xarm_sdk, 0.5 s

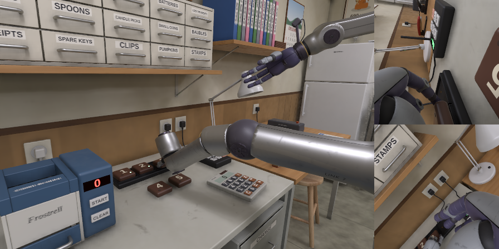R 546 50 448, 38 86 -35, 75 -50 -42, 106, tips 16 -12 136, 28 115 137, 5 116 138, -18 116 134. L 828 230 57, 74 4 -68, -15 98 -11, 35, tips 18 -11 137, 26 -93 138, 5 -32 78, -11 -28 70. Camera 98 752 442, 73 -64 -24, -66 -75 2
right.set_servo_cartesian([546.2, 49.6, 448.0, -129.5, -56.6, 10.8])
right.set_gripper_position(850)
right.move_thumb(16.4, -12.1, 135.7)
right.move_index(28.4, 114.7, 137.3)
right.move_middle(5.5, 115.6, 137.8)
right.move_ring(-17.6, 115.8, 133.9)
left.set_servo_cartesian([828.1, 229.5, 56.8, -171.0, 46.9, -165.0])
left.set_gripper_position(280)
left.move_thumb(18.1, -11.0, 137.0)
left.move_index(26.3, -92.5, 138.2)
left.move_middle(5.5, -32.1, 78.4)
left.move_ring(-11.0, -27.9, 70.4)

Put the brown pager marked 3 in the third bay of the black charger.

right.set_servo_cartesian([546.1, 49.7, 447.9, -129.6, -56.6, 10.8])
left.set_servo_cartesian([828.1, 229.7, 48.7, -171.0, 46.9, -165.0])
left.set_gripper_position(159)
left.move_thumb(22.2, -42.2, 131.9)
left.move_index(23.3, -62.0, 132.3)
left.move_middle(5.5, -32.3, 78.3)
left.move_ring(-10.9, -27.9, 70.3)
